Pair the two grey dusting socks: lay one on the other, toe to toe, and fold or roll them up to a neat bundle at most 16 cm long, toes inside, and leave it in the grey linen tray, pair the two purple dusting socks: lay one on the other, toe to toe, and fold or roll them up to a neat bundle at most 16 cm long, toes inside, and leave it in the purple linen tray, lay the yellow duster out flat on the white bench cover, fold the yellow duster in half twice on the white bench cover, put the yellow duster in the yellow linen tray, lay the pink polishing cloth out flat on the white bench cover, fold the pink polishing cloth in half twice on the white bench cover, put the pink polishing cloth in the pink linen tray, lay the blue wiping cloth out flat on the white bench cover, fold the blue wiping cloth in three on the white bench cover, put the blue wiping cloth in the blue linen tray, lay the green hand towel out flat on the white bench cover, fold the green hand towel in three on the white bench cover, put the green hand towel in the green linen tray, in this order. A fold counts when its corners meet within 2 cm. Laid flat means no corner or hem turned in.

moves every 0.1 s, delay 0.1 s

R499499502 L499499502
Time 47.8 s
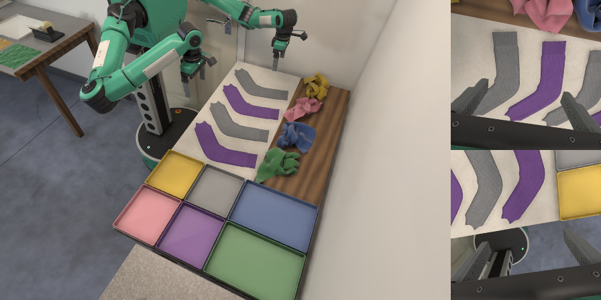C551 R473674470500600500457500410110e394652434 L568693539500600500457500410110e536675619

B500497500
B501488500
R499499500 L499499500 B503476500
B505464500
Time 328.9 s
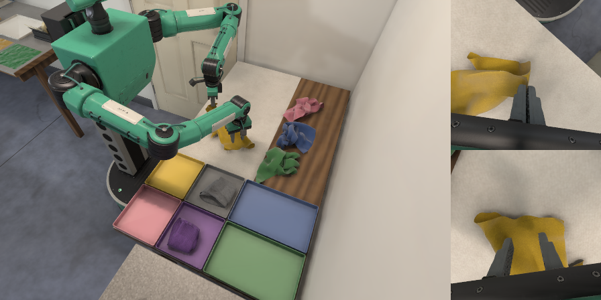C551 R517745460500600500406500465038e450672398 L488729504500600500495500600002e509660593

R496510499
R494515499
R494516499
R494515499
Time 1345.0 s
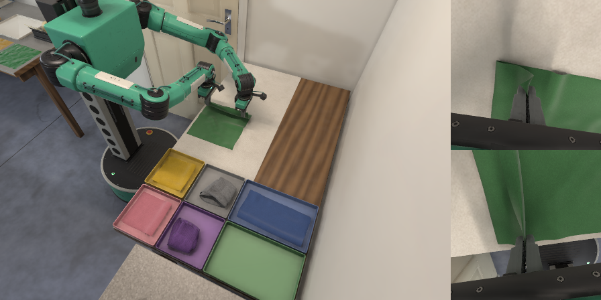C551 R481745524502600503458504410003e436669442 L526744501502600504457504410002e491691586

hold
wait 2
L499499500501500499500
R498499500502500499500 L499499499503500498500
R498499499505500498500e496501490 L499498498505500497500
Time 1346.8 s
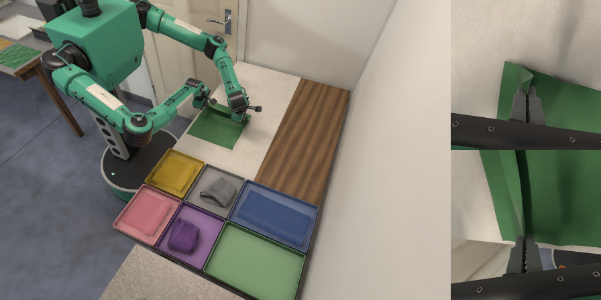C551 R479746521520589540462545419003e422681420 L526746498519589541462545420002e490687565

L501498501500500499500
hold
hold
hold
R496503501 L500502499
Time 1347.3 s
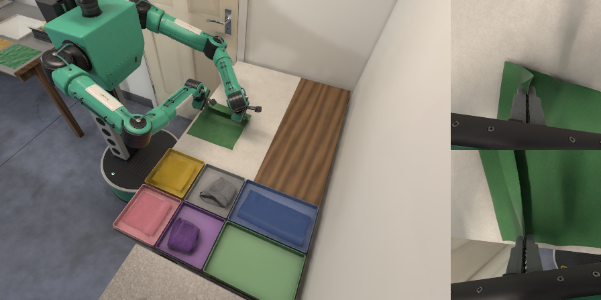C551 R479746521520589541462546420003e421681419 L526745498519589541462546420002e490687565

R496507500e499502500 L499506498
R496509499501499500500 L498509497501500499500
R496509498 L498509496
R496509497 L498508496
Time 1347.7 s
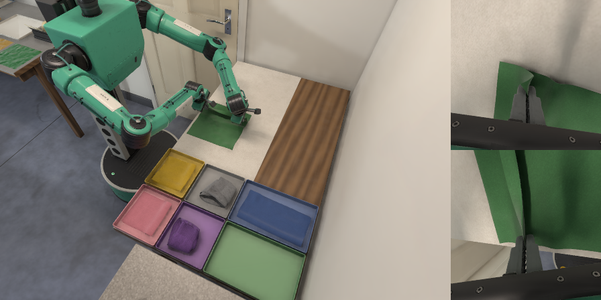C551 R478749520521589542462546420003e421682419 L526749497519588542462547420002e489688563

R496508497 L498506497500500499500
R497505499 L499504499
L499501500
R498500501501500500500
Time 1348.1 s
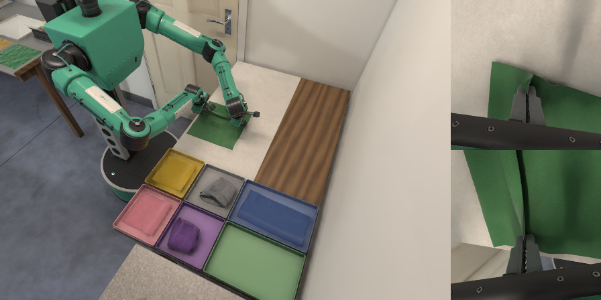C551 R478751519520588542463547420003e419684418 L525751496520588543462547420002e488689562

hold
hold
hold
R497500499 L499499499
R496500497 L498499497
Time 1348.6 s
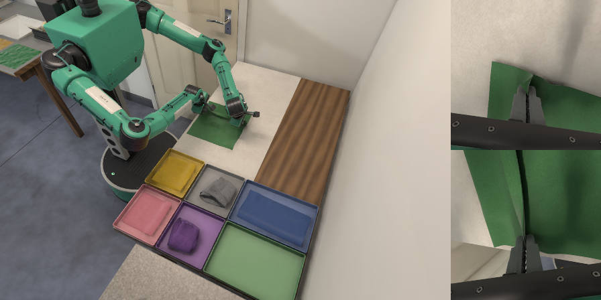C551 R478751519521588543463548420003e419684418 L525751496520588543462547420002e488689562

R496500496 L497499496
R496500496499499501508 L497499496499500500514
R496500496495499503500 L497500497495500502509
R497501496489500505513 L496502497490500505515
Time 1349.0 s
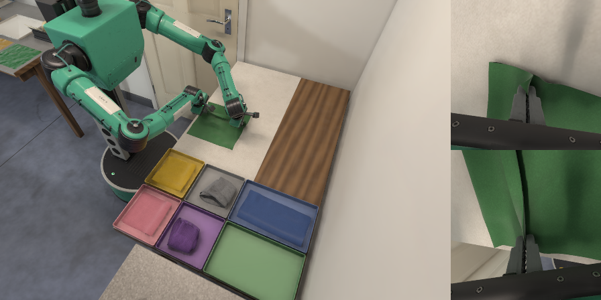C551 R477751517520588543463547420010e418684416 L524751495520588542463547420008e488690560

R498501495485500507500 L496503496486500507500
R497502494483500508511e521481521 L496502494483500508515e503505520
R496501493483500509500e521480524 L495501493482500508500
R496500493482500508509 L495500493482500508509
